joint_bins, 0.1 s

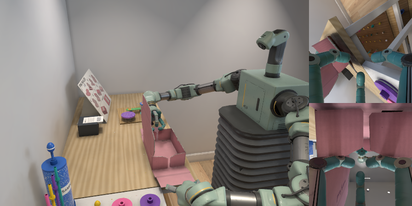R joints 56 43 -54 79 -76 83 22, 540 -129 94, -3 92 -38, -88 16 46, 24, tips 0 -21 132, 17 10 133, -18 10 132. L joints 56 56 -58 79 -86 88 76, 515 268 24, 3 -76 -64, -2 64 -77, 45, tips 0 31 133, 26 -15 133, -26 -15 132. Torso joints 305. Base. Camera 726 923 677, -15 -91 -38, -99 17 -1

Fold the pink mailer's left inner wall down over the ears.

128 128 128 128 128 128 128 62 128 128 128 128 128 127 128 128 128 124 126 129 128 130 123 128 71 128 128 129 124 130 127 132 130 127 128 128 128 128
